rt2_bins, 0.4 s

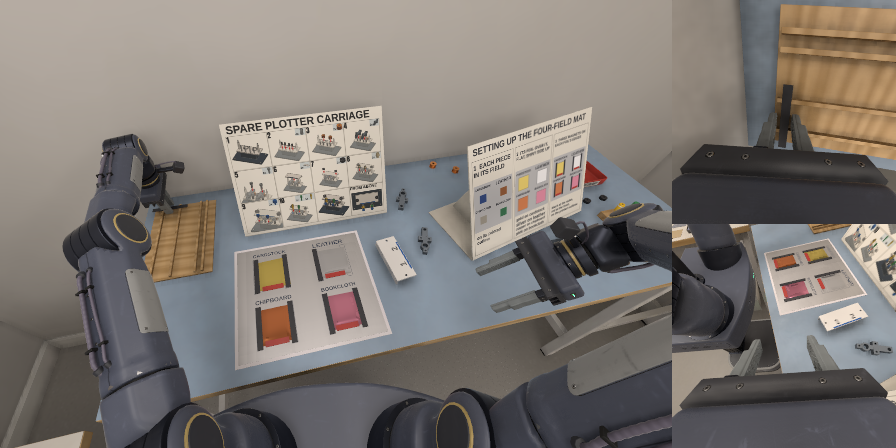R 294 -305 170, -1 73 -68, 100 0 -1, 65. L 682 463 23, 14 2 -99, -98 -16 -14, 20. Base. Head -3 50. Camera 50 -4 664, 64 -3 -77, -5 -100 0

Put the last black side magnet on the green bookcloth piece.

0 128 128 128 128 128 128 105 128 128 128 128 128 128 234 128 128 128 128 128
